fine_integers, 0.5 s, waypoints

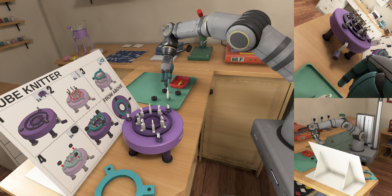R 498 -204 95, 0 0 -100, 28 96 0, 13, tips 13 21 105, 13 58 106, 5 36 62. Base. Camera 419 448 425, 23 -82 -52, -97 -20 -11
49760,-20447,9469,4429,31058,-33,1331,1292,2132,10454,1314,5796,10585,534,3649,6213,0,0,0

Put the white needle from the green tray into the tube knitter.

49972,-20437,5455,4429,31021,90,1369,1337,2090,10448,1303,5784,10581,532,3654,6202,-2,-10,0
